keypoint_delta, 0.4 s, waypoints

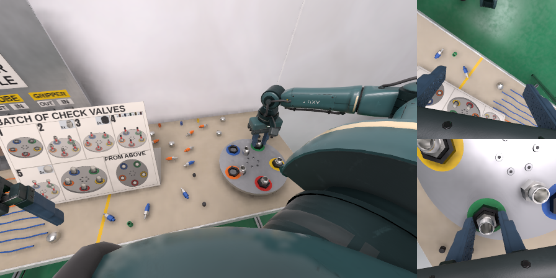R 208 469 454, 0 100 0, -98 0 -20, 34. L -295 267 59, 0 100 0, -83 0 -56, 110. Base. Head -34 45. Camera 533, 0 70 71, 100 0 0

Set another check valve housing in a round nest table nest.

R500486499498500500498499500 E504500
